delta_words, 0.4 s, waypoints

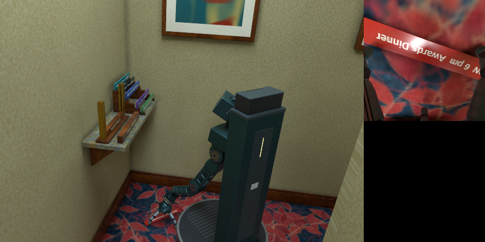R -50 1518 1582, -1 100 -6, 93 3 36, 148, tips 0 -108 136, 95 55 137, -94 54 138. Base. Camera 1529, 2 42 91, 100 -5 0

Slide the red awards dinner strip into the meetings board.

R right 16 up 7 away 3 cw 1 tipright 1 close 1t500500500i500500500m499500499 B500500500
